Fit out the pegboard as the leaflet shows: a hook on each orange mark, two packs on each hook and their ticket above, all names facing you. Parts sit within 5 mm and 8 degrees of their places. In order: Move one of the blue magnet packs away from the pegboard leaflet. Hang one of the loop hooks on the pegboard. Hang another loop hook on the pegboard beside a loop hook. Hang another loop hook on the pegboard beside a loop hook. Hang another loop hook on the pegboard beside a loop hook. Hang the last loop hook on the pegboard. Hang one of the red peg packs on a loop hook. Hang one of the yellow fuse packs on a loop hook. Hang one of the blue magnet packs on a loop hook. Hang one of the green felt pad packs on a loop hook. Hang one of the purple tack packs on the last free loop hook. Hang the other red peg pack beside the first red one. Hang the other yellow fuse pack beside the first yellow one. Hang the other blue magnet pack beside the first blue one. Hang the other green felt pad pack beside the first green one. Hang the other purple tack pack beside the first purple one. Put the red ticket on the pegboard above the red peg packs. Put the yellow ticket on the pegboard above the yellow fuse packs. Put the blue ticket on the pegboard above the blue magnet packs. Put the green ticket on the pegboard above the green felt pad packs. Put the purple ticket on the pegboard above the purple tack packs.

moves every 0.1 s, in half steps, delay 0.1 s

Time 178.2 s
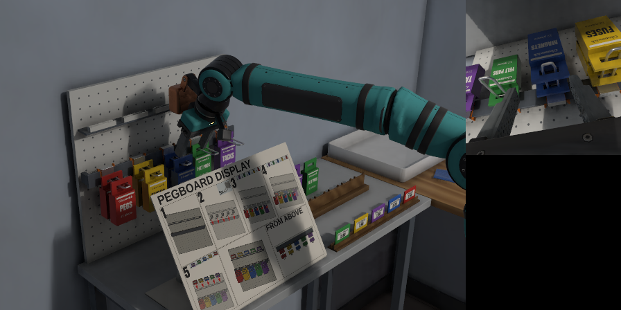C524 R480649595466587537428501431063

R623500565500498500500
R626514577
R626522583
R624530585
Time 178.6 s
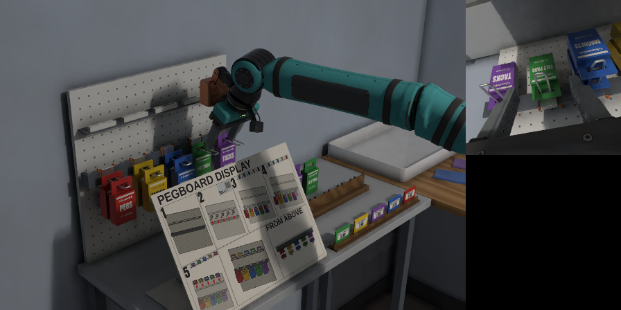C524 R498649605466587536428501430063

R624532588
R622534589
R620536592500500500500
R618538594
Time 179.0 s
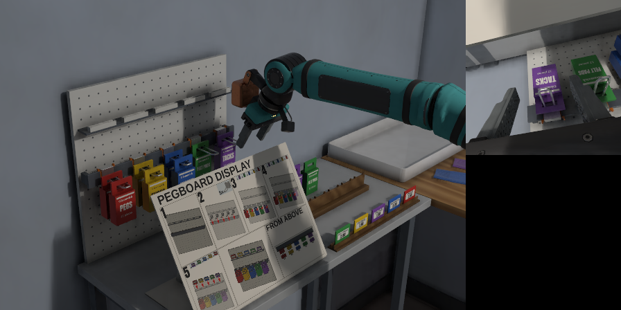C524 R514654617466587536429500430063

R614540595
R612540597
R611540598501498501500
R609542600
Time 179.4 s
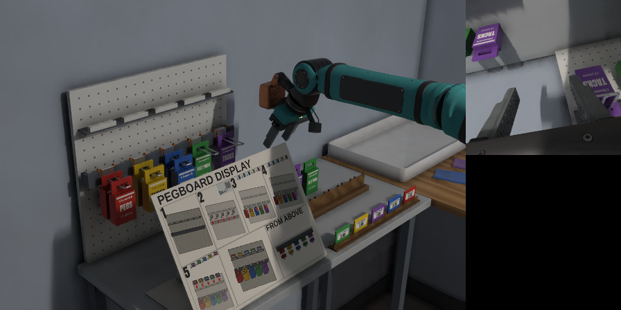C524 R534661634465587535429500430063

R609544600
R607548599
R604552597
R596556591501500499500
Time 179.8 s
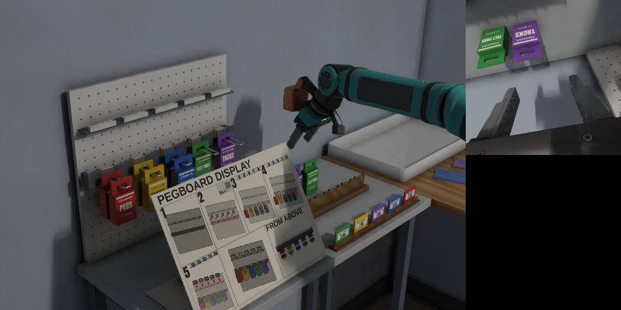C524 R549667648464586535430500429063

R583560581
R566558564
R548548546
R531534529
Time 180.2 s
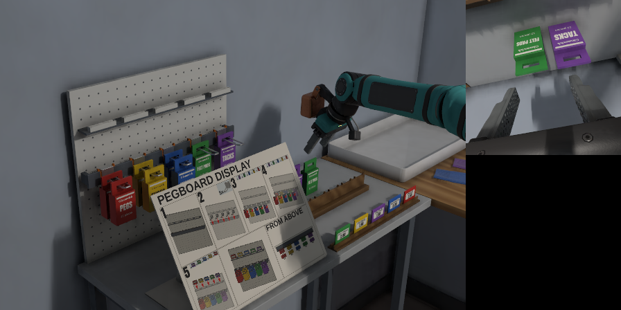C524 R564678662464587535430500429063

hold
hold
hold
hold
